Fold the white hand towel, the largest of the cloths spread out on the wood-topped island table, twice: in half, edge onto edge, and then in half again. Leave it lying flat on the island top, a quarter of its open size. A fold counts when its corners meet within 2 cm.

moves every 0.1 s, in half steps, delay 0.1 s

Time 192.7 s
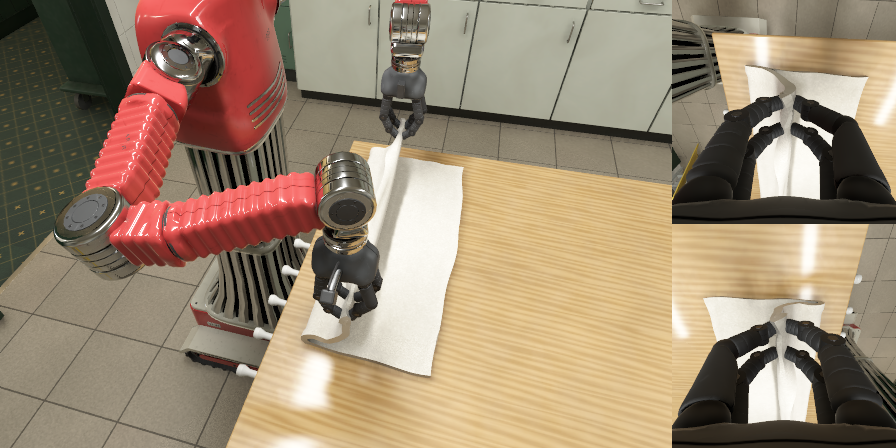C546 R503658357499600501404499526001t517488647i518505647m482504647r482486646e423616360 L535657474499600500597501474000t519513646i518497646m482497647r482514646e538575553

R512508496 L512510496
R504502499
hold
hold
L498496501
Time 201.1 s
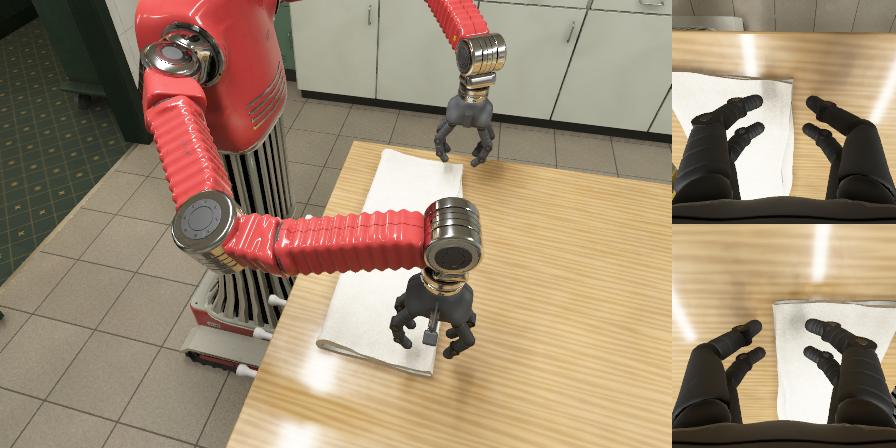C546 R534666352500600500405500532047t518468647i518532646m482532646r482468646e455624367 L568666465500600500595500468047t519532646i518468646m482468646r482532647e540590541

R495498607500534500500 L500498507500538500500
R496498611500536500500e494508499 L501500509500540500500
R495498610500534500500e502496499 L499500508500538500500
R493498611502536499500e507500503 L497500507500538500500
R494498608503536500500e513498505 L499500506500538500500
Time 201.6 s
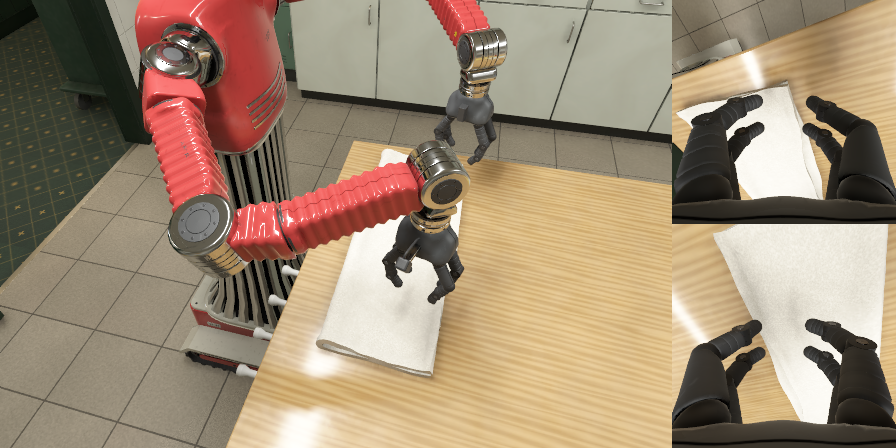C546 R533666380500600499420501560048t518468647i518532646m482532646r482468646e454626367 L568666467500600500578500438047t519532646i518468646m482468646r482532647e541592543

R494498612503536500500e524500510 L499500506500540500500
R497498613503536500500e530496511 L497500507499540498500
R495498610501536502500e534494513 L497500507499538498500e505498506
R495498610500536500500e538488515 L496500505500538500500
R494498608502534499500e541490520 L496500505500538500500
